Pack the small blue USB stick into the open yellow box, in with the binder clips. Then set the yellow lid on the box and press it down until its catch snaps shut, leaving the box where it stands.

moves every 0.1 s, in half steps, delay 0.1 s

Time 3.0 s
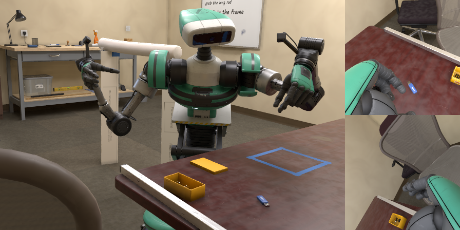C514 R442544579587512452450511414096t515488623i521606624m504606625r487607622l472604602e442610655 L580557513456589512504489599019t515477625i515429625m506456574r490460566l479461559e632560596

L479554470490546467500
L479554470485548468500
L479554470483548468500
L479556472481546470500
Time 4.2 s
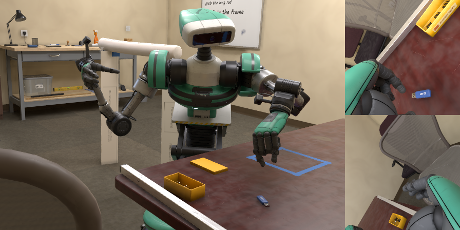C514 R442544579587512452451511414096t515488623i521606624m504606625r487607622l472604602e442610655 L571591495517597483581496558020t515477624i515429625m506456574r490460566l479461559e616564588

L486564476467544490500
L488562479469540493500
L492552481472534495500
L494542485478528496500
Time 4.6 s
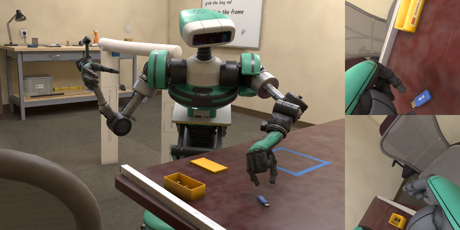C514 R442544579587512452451511414096t515488623i521606624m504606625r487607622l472604602e442610655 L568606488514588455596499529020t515477624i515429625m506456574r490460566l479461559e616572590

L495526491486518498500
hold
hold
hold
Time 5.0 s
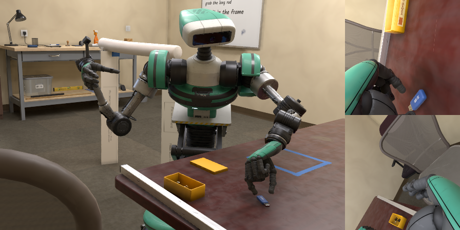C514 R442544579587512452451511414096t515488623i521606624m504606625r487607622l472604602e442610655 L567610486510584447598500518020t515477624i515429625m506456574r490460566l479461559e615575591

hold
L500500500
L500504500
L498508498
L498512498
L498512500
